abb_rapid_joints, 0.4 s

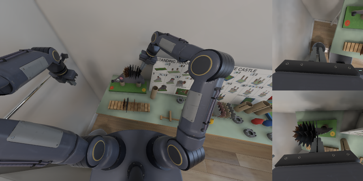R joints -16 41 0 65 1 71 20, 572 -44 231, 4 37 -93, -7 -92 -37, 2. L joints -1 4 -16 98 -25 63 -14, 416 400 240, 16 12 -98, -8 -99 -14, 7. Torso joints 479. Base. Head 0 54. Camera 45 1 682, 58 0 -82, 0 -100 0
T_ROB_R: MoveAbsJ [-15.9,40.6,-0.1,65.1,1.2,71.4,19.6], vmax, fine, tool0;
T_ROB_R: g_MoveTo 1.6;
T_ROB_L: MoveAbsJ [-1.0,4.0,-16.4,97.8,-24.8,63.5,-13.9], vmax, fine, tool0;
T_ROB_L: g_MoveTo 7.4;
Set_torso [478.5];
Set_base [0.0,0.0,0.0];
Set_head [-0.1,54.5];

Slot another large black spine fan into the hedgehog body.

T_ROB_R: MoveAbsJ [-15.8,41.4,-0.1,65.9,1.3,69.9,19.6], vmax, fine, tool0;
T_ROB_R: g_MoveTo 0.2;
T_ROB_L: g_MoveTo 8.7;
Set_base [0.0,0.1,0.0];
Set_head [-0.2,54.4];
